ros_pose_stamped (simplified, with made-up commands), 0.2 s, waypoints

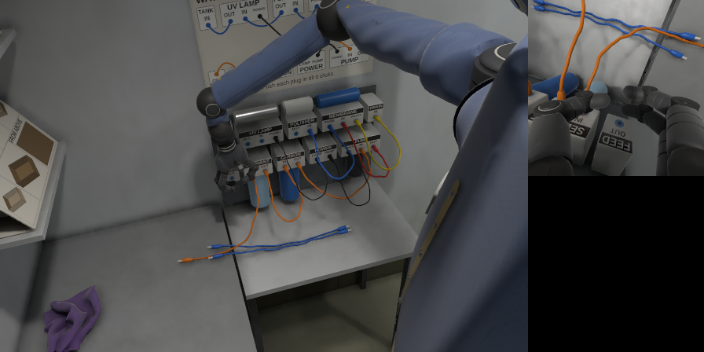R 797 -537 945, -4 -17 -98, 65 74 -16, 17, tips 0 -21 159, 15 19 160, -15 19 160. Base. Camera 152 473 1883, 38 -70 -61, -91 -41 -9
pose: {position: {x: 0.7970, y: -0.5370, z: 0.9447}, orientation: {x: 0.346, y: 0.934, z: -0.089, w: 0.013}}
gripper: {position: 0.0173}
thumb: {thumb_x: 0.0000, thumb_y: -0.0206, thumb_z: 0.1588}
index: {index_x: 0.0152, index_y: 0.0192, index_z: 0.1600}
middle: {middle_x: -0.0152, middle_y: 0.0193, middle_z: 0.1604}
base: {forward: 0.0000, left: 0.0000, turn_left: 0.000}

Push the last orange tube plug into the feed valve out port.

pose: {position: {x: 0.8225, y: -0.4846, z: 0.9304}, orientation: {x: 0.233, y: 0.970, z: -0.070, w: -0.004}}
gripper: {position: 0.0176}
thumb: {thumb_x: 0.0000, thumb_y: -0.0210, thumb_z: 0.1585}
index: {index_x: 0.0152, index_y: 0.0191, index_z: 0.1600}
middle: {middle_x: -0.0152, middle_y: 0.0192, middle_z: 0.1605}
base: {forward: 0.0000, left: 0.0000, turn_left: -0.001}
